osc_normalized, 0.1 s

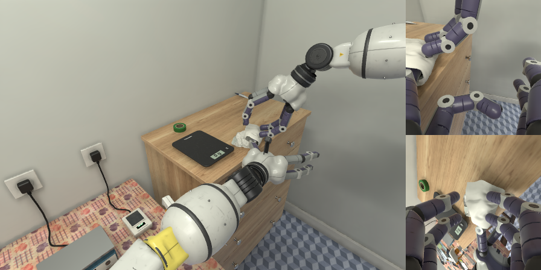R 864 -530 1028, 43 36 -83, -64 -53 -56, 59, tips 30 -42 234, 29 42 234, -29 42 235, -29 -42 235. L 738 -552 941, 31 -93 -22, -94 -32 5, 202, tips 29 125 233, 29 -114 236, -29 35 156, -29 117 235. Camera 308 116 1485, 71 -47 -52, -57 -82 -2

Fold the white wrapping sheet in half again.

[0.000, 0.001, 0.000, 0.000, 0.000, 0.000, 0.41, 0.000, 0.000, 0.000, 0.000, 0.000, 0.000, 0.000, 0.000, 0.000, 0.000, 0.000, 0.000, -0.001, -0.002, 0.000, 0.000, 0.000, 0.000, -1.00, 0.000, 0.000, 0.000, 0.000, -0.016, -0.007, 0.000, 0.000, 0.000, 0.000, 0.000, 0.000]
